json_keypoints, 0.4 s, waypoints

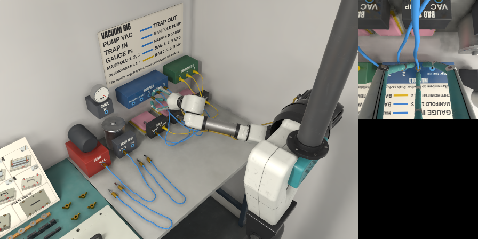R 776 -285 192, 92 -5 -38, 24 85 47, 26, tips 0 -19 200, 17 10 200, -17 10 199. Base. Camera -149 555 1101, 51 -57 -64, -74 -67 0
{"arm": {"points": [665.0, -278.8, 237.5, 770.3, -305.0, 181.2, 781.4, -265.7, 202.7], "thumb": [0.0, -19.5, 199.5], "index": [17.1, 10.0, 199.9], "middle": [-16.6, 9.6, 199.3]}, "base": [0.0, 0.0, 0.000]}

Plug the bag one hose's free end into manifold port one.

{"arm": {"points": [663.9, -278.9, 237.7, 771.5, -297.2, 186.0, 778.2, -273.7, 198.9], "thumb": [0.0, -10.3, 197.5], "index": [4.9, 2.8, 195.8], "middle": [-5.6, 3.6, 196.3]}}
